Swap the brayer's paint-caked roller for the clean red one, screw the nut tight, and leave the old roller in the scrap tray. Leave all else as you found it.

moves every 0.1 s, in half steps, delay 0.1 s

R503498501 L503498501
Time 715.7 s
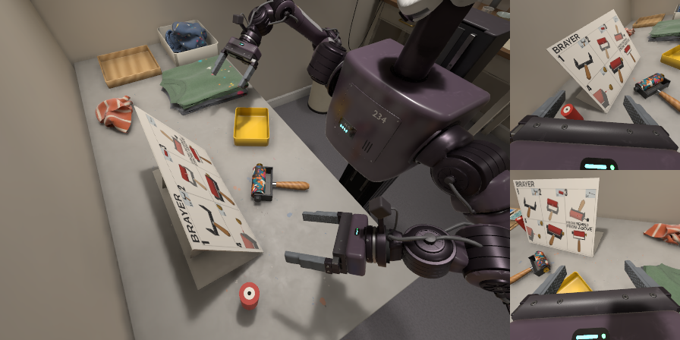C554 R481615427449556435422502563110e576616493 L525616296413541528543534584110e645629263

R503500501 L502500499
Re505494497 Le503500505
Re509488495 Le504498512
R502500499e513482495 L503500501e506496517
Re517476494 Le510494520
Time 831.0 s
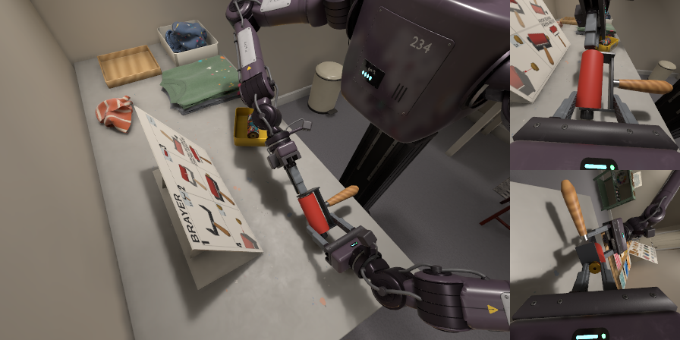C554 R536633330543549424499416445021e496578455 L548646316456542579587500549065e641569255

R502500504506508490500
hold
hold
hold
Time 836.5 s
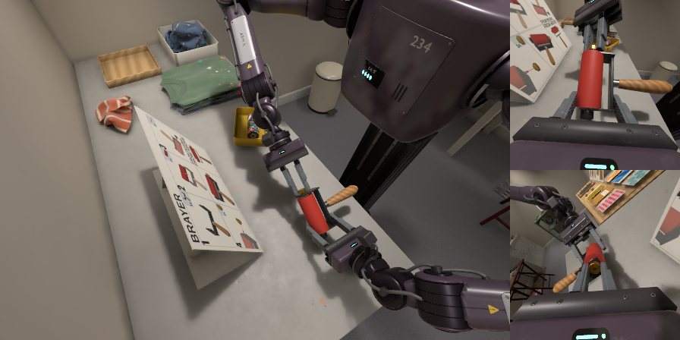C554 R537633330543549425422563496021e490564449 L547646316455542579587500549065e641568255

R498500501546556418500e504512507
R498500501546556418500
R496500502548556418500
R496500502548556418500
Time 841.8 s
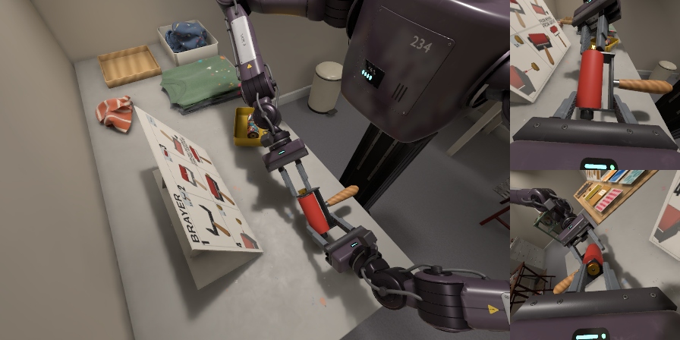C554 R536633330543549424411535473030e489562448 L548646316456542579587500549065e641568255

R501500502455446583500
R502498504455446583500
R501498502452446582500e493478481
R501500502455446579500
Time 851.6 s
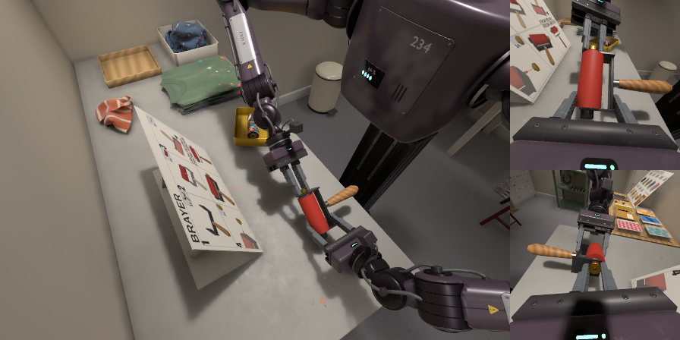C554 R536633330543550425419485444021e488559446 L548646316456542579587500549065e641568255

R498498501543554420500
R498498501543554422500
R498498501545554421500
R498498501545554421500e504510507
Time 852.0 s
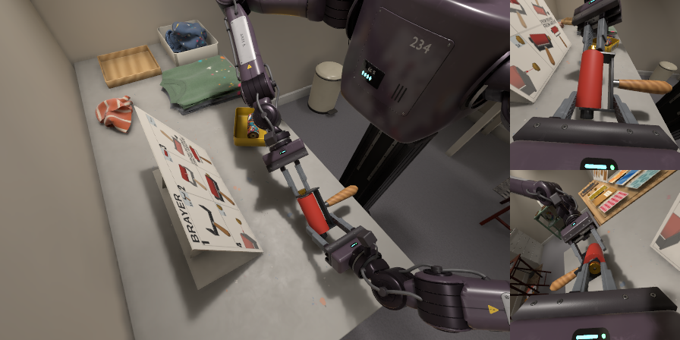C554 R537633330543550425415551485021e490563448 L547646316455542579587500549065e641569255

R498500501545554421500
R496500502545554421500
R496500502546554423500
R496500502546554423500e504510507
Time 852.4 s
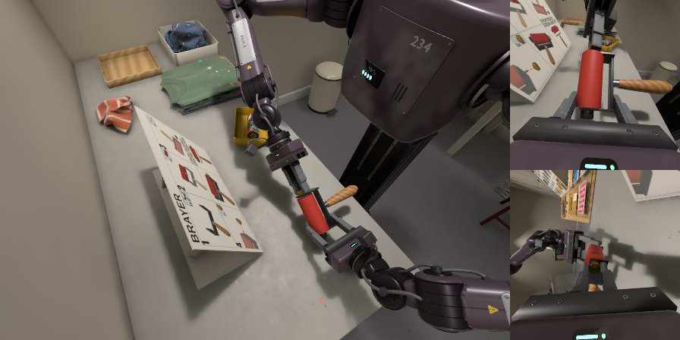C554 R537632330544549425472587541021e491567451 L547646316455542579587499550065e641568255

R497500504545554421500
R496500502545554421500
R496500502546554423500
R496500502548554422500e502506504
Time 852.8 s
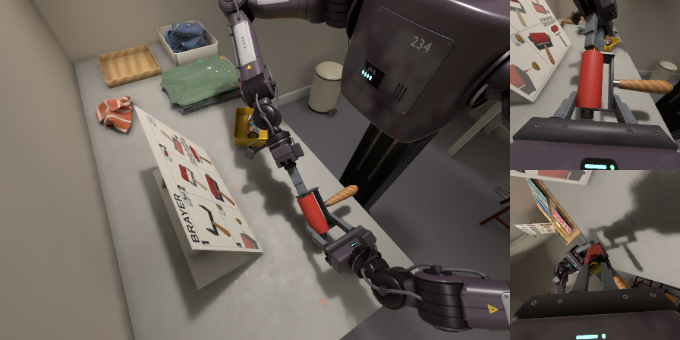C554 R537632330543549424542563565021e493570452 L547646316456542579587499549065e641569255

R497500504547554420500
R497502504545554421500
R497502504542550427500
R497500504537544436500e504506503
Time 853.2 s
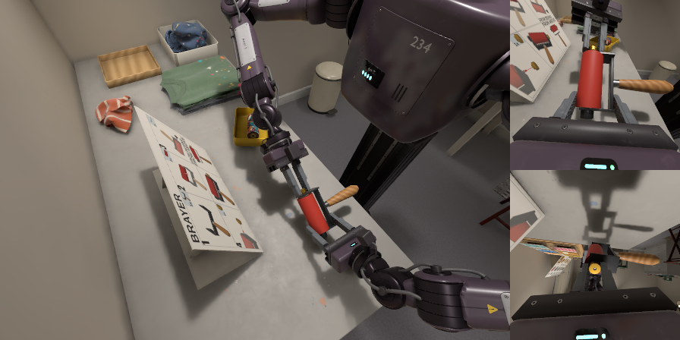C554 R537633330543549424583510554021e493572453 L548646316456543579587499549065e641569255

R499500503535542440500
R501498502535540440500
R499500503533540441500
R498498501533540441500
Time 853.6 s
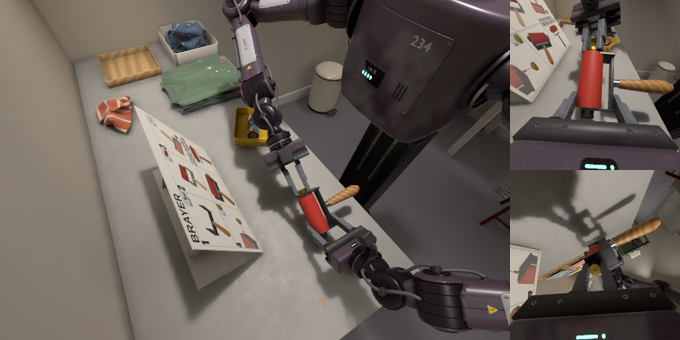C554 R536632330543550424588459523021e494574454 L548646316456542580587499549065e641569255

R499498503532538444500e500502500
R502500504531536446500
R501500502529536447500
R501500502528534448500
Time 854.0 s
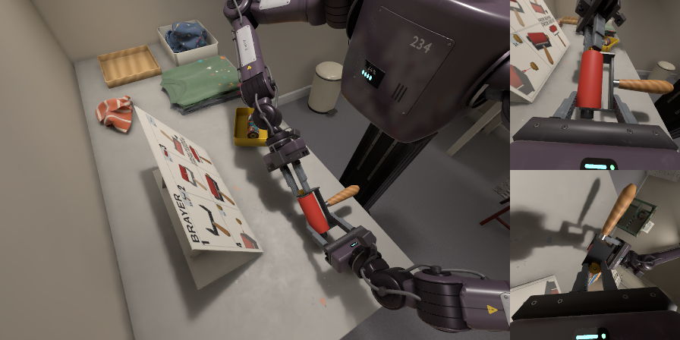C554 R536633330542550424565425487021e495575454 L548646316457542580587499548065e641569255

R501498502528532450500
R502498504528532452500
R502500504526532453500
R501500502526530453500e500502500
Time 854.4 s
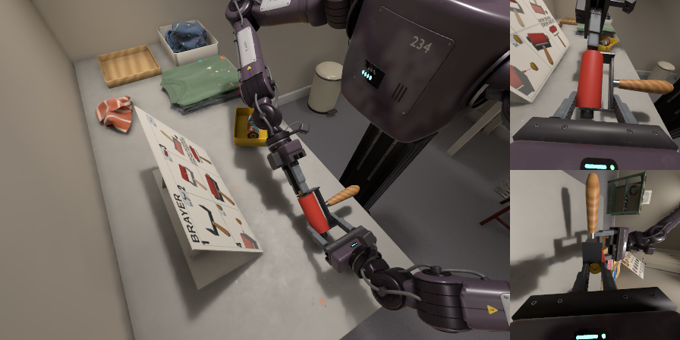C554 R536633330542550424522413456021e497578456 L548646316457542580588499548065e641569255

R501498502525530456500
R501498502522526460500
R502498504514516475500
R501498502
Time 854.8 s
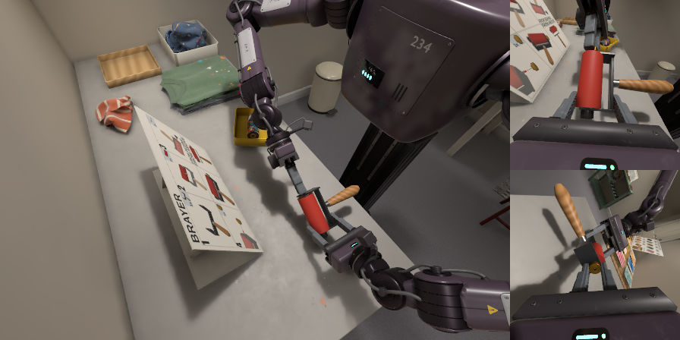C554 R536633330542550424490419442021e497578456 L548646316457542580588499548065e641569255

hold
hold
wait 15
R501498502501500497515
hold
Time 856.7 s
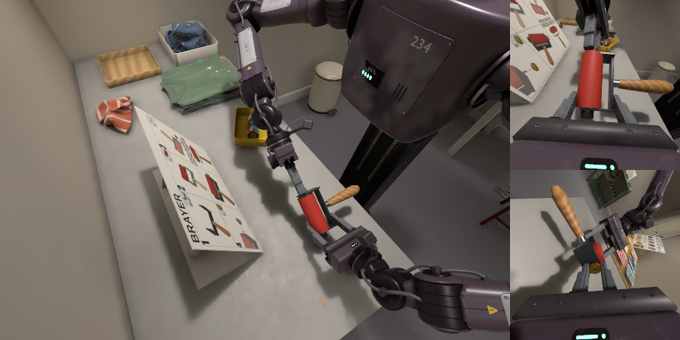C554 R536633330542550424490420441021e497578455 L548646316456542580588499548065e641569255

hold
hold
R502500504500502500500
hold
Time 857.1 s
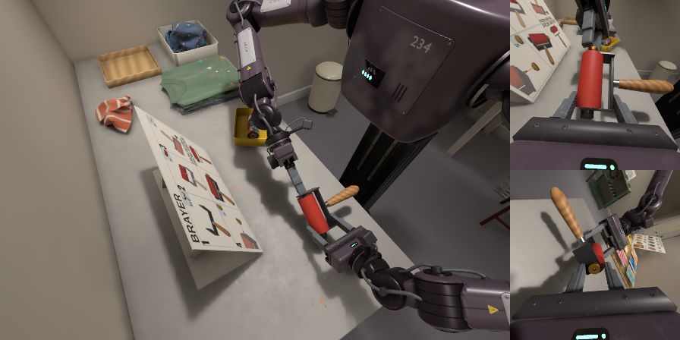C554 R536633330543550425489420441036e497578455 L548646316456542579587500549065e641568255

R500498504
R497494508
R495490516
R488482526
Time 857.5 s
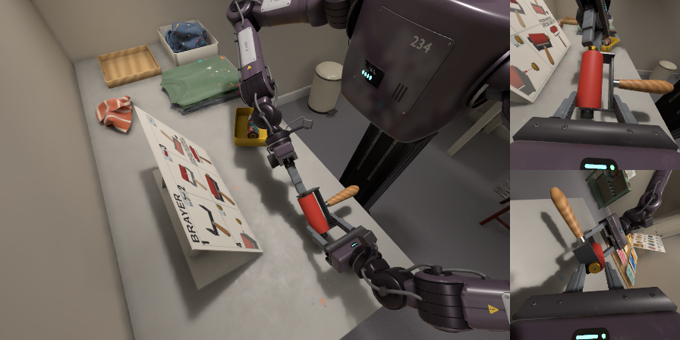C554 R536632331542550424489420441036e497578456 L548646316456542579587500549065e641568255

R482474536499498503500 L498498505498502501500
R476464546496496506500 L490500512496504500500
R472456552492492511500 L478504522490508498500
R470450556490488516500 L463510534483514497500
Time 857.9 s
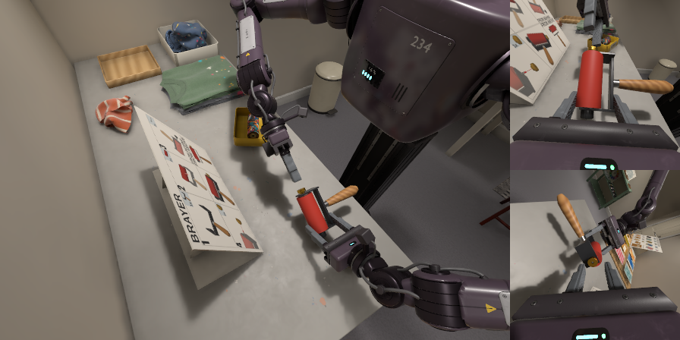C554 R531626340542550424493419442036e502570468 L546647318458545579588501547065e638571255

R470444556489486519500 L453514544479518497500
R471440557488486522500 L446514548478520496500
R472442555487484522500 L446514548478522496500
R473448549488486520500 L447514547478522496500e391532506
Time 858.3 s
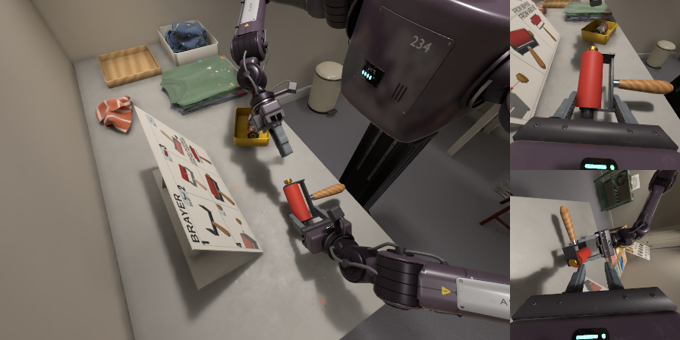C554 R525615351542550424508415449036e509562477 L537650326469557576593505535065e626579254

R480458539490488516500 L447512547479522495500
R488470526495492512500 L447512547479522493500
R494484514496496506500 L447514547479522493500
R498492505 L447512545479524495500
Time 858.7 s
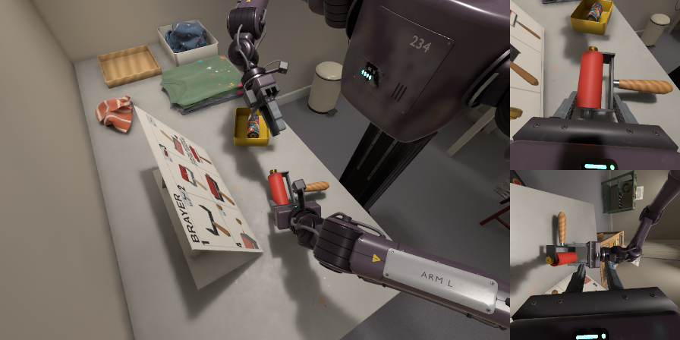C554 R520606359542550424524413456036e517556484 L525653336485571569598505517065e601585257

L450512543482524496500
L456516538484520495500
L470518529489514496500
L485518514495508498500
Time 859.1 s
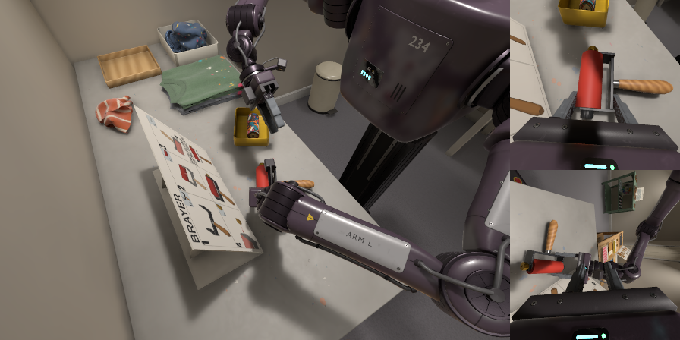C554 R519605360542549424525413457036e517556484 L512658347501581558600501498065e573585270

L497516504
L500510500
L502504499502500499519
L502502499
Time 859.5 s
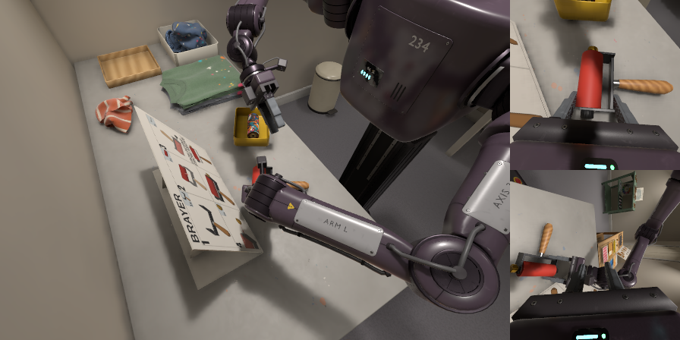C554 R519605360542549424525413457036e517556484 L511661348502582557600500496065e571585272

hold
L502500499498500501500
hold
hold
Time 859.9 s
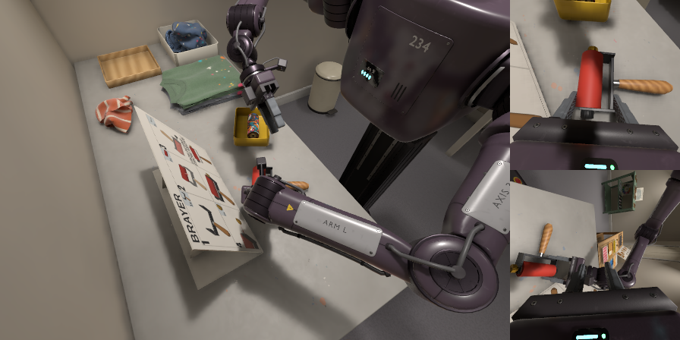C554 R519605360542549424524413457036e517556484 L510661348503582558600500495072e571585272

hold
hold
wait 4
R504498498 L505498497
R504498496
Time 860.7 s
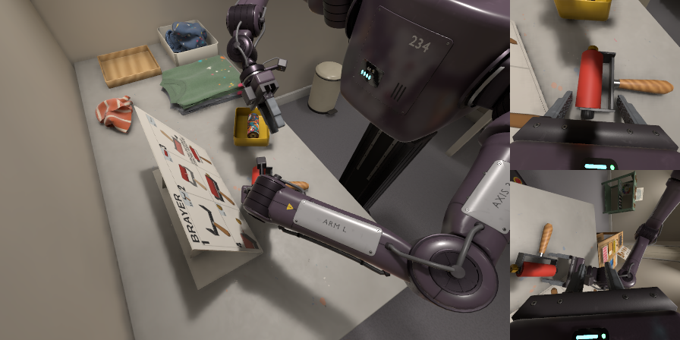C554 R519605360542549424524413457036e517556484 L510662348503582557600500495084e571585272

hold
hold
L502500499
hold
L503494496
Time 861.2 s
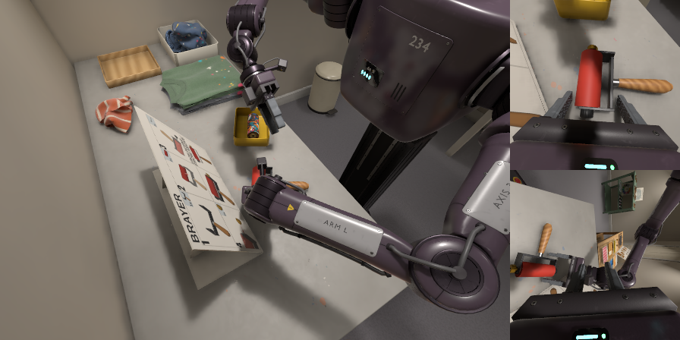C554 R519605360542549424524413457036e517556484 L511662348503582557600500495084e571585272

L502486490
L502474481
L501460475
L501446470
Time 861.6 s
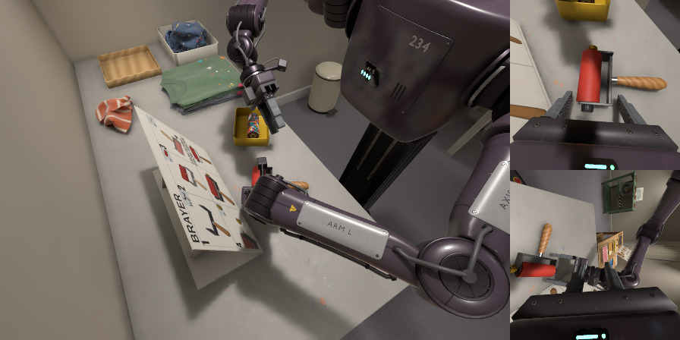C554 R519605360542549424524413457036e517556484 L511658345502582557600500495084e572584270

L503436467
L502432468e504456478
L502436472e503452480
L501450479e501464488
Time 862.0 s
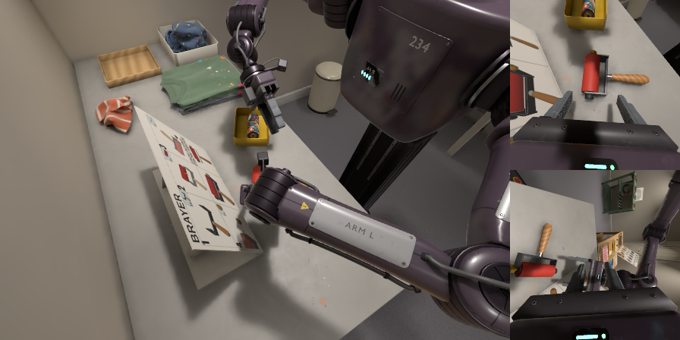C554 R520605359542549424524413457036e517556484 L510642337502582557600501495084e574574264

L503466487
L504484494
hold
L502498499
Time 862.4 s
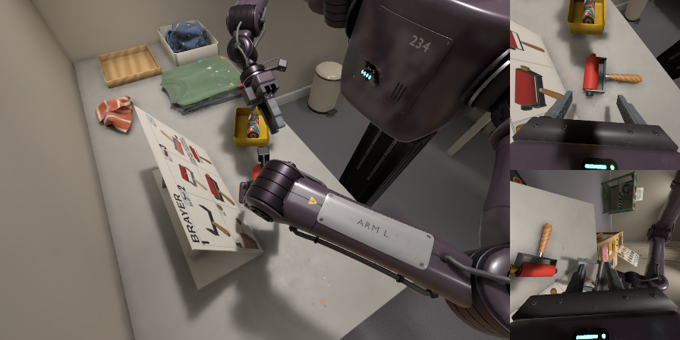C554 R519605360542549424524413457036e517556484 L510638335502582557600500495084e575571263

hold
hold
hold
hold
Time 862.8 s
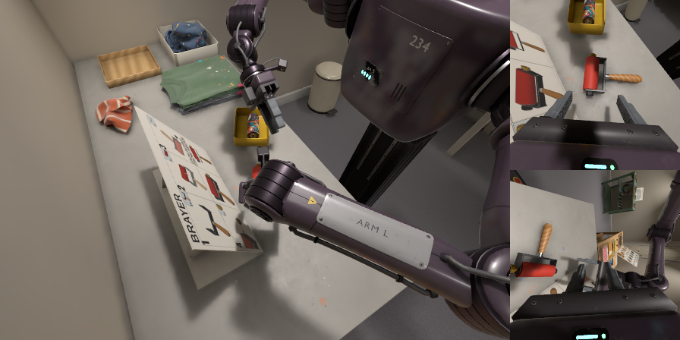C554 R519605360542549424524413457036e517556484 L510638335503582557600500495084e575571263

hold
hold
hold
hold
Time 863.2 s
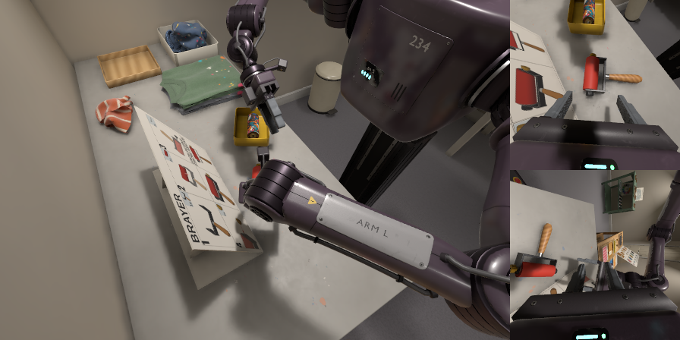C554 R519605360542549424524413457036e517556484 L510638335503582557600500495084e575571263

done
